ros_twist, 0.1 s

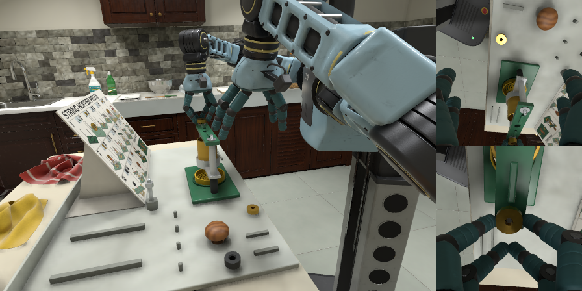R 435 0 194, -2 0 -100, 89 46 -2, 25, tips 18 -21 131, 19 21 131, -19 6 131, -19 -8 131. L 262 259 242, 14 -21 -97, 85 53 1, 112, tips 18 66 131, 19 -66 131, -19 -67 131, -19 66 131. Base. Camera 229 754 377, 19 -92 -34, -98 -18 -4

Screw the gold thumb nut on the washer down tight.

right_twist: {linear: {x: -0.010, y: -0.003, z: -0.007}, angular: {x: 0.00, y: 0.00, z: -0.51}}
right_gripper: {position: 0.008}
right_thumb: {thumb_x: 0.000, thumb_y: 0.065, thumb_z: -0.036}
right_index: {index_x: 0.000, index_y: -0.092, index_z: -0.045}
right_middle: {middle_x: 0.000, middle_y: -0.093, middle_z: -0.067}
right_ring: {ring_x: 0.000, ring_y: 0.086, ring_z: -0.057}
left_twist: {linear: {x: 0.000, y: 0.000, z: 0.000}, angular: {x: 0.00, y: 0.00, z: 0.00}}
left_gripper: {position: 0.112}
left_thumb: {thumb_x: 0.000, thumb_y: 0.000, thumb_z: 0.000}
left_index: {index_x: 0.000, index_y: 0.000, index_z: 0.000}
left_middle: {middle_x: 0.000, middle_y: 0.000, middle_z: 0.000}
left_ring: {ring_x: 0.000, ring_y: 0.000, ring_z: 0.000}
cmd_vel: {linear: {x: 0.000, y: 0.000}, angular: {z: 0.00}}
